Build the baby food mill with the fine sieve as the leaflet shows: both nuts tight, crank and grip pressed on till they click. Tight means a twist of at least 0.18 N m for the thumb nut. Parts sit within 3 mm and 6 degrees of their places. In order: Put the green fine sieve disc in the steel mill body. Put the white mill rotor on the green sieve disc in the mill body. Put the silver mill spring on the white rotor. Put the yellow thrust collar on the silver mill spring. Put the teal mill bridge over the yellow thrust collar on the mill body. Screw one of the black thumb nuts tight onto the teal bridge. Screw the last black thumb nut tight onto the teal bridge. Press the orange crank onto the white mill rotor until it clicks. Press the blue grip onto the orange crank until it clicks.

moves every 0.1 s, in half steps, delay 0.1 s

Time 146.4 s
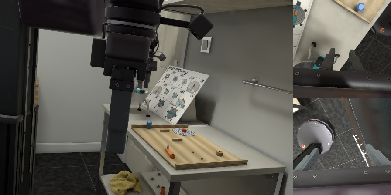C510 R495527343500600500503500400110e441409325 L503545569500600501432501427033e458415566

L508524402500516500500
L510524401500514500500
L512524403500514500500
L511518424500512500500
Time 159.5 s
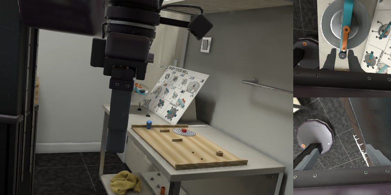C510 R495527344500600500503500400110e441410325 L497537602500600500592500540027e436440571

L527540402498498500500
L526548406
L522552409500498500500
L522554407
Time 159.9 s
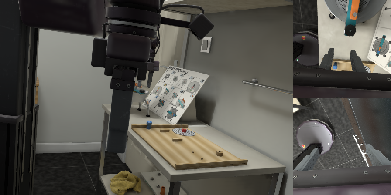C510 R495527344500600500503500400110e441410325 L505546578500600500591500541038e439442572

L524554408500498498500
L523556411
L523554411
L520548419
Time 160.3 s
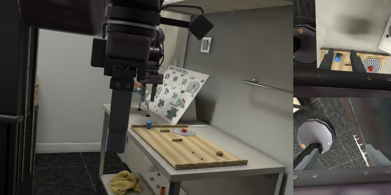C510 R495527343500600500503500400110e441409325 L510559558500600500591500542038e449447574

L517540432500498500500
L511532448
L508522461
L503512479
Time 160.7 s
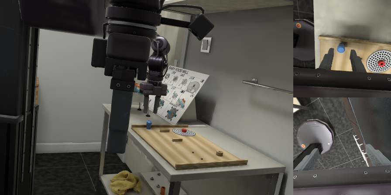C510 R495527343500600500503500400110e441409325 L514567545500600500590500543038e460455574

L500504492
hold
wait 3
L498498502
hold
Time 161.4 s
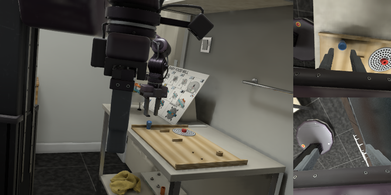C510 R495527343500600500503500400110e441409325 L515569543500600500590500543038e462456573

L498500502
hold
hold
hold
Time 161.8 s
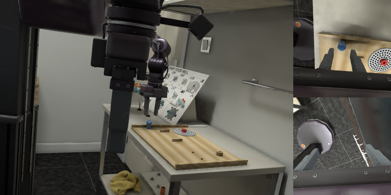C510 R495527343500600500503500400110e441409325 L515569543500600500590500543038e462456573

L498512500
L496526501
L498536500
L498540498
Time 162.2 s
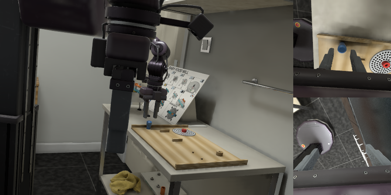C510 R495527343500600500503500400110e441409325 L515573543500600500590500543038e463457573

L498534498
L498526498
L498512500500500498500
hold
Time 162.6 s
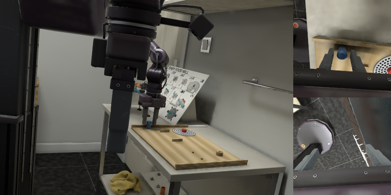C510 R495527343500600500503500400110e441409325 L515579543500600500590500543038e466461572

hold
L498498498500500500478
hold
hold
hold
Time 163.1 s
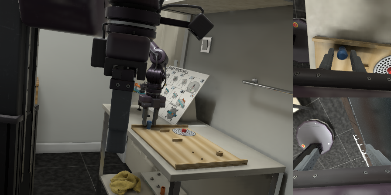C510 R495527343500600500503500400110e441409325 L515580543500600500590500543038e466461572

hold
hold
L498500500
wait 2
L498476500
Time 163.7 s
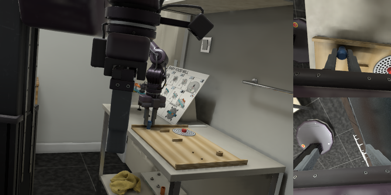C510 R495527343500600500503500400110e441409325 L515580543500600500590500543023e466461572

L497450505
L495432522
L489426540
L482430557
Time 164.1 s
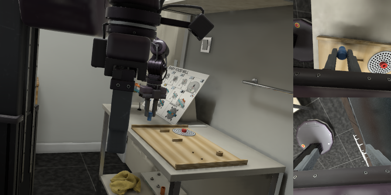C510 R495527343500600500503500400110e441409325 L514568546501600500590499543023e461456574

L480438572
L479444579
L479444579e448476498
L479444579
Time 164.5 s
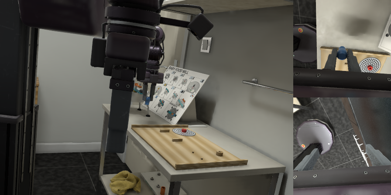C510 R495527343500600500503500400110e441409325 L509555562501600500590500543023e449446574

L479444579
L477444577
L479446579
L480456581
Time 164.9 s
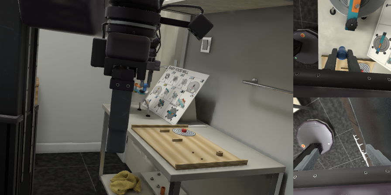C510 R495527343500600500503500400110e441409325 L505544578501600500590500543023e439442572

L479466579
L479474570
L482480557
L487486542
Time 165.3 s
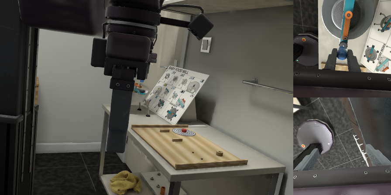C510 R495527344500600500503500400110e441409325 L500535596500600499590500543023e436440571

L492490527
L495494513
hold
hold
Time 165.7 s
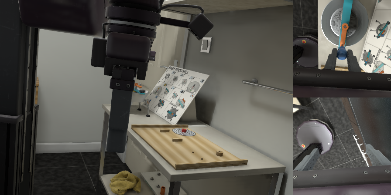C510 R495527344500600500503500400110e441409325 L499534602500600500590500543023e436439571

hold
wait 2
L497498497e498508500
hold
hold
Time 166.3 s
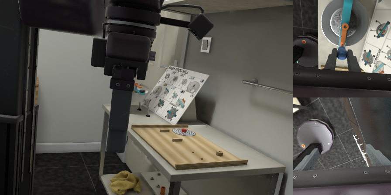C510 R495527344500600500503500400110e441409325 L499534602500600500590500543023e436440571

hold
L500500498
L500504498
L500508498
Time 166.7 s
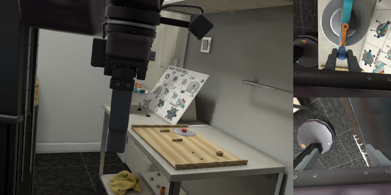C510 R495527344500600500503500400110e441409325 L499534601500600500590500543023e436440571

L500510498
L500510498
L500510498
L498510498
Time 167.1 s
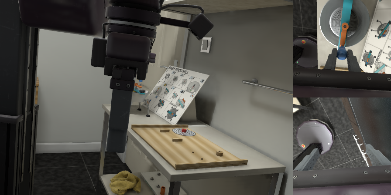C510 R495527344500600500503500400110e441409325 L499537601500600500590500543023e437441572

L498508498
L500508498
L500510498
L498510498500500502500
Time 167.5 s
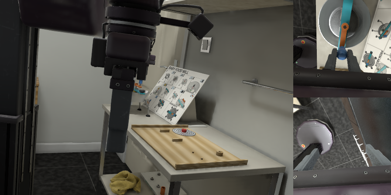C510 R495527344500600500503500400110e441409325 L499539601500600500590500543023e438441572

L498510498
L498510498
L498508498
L498508498
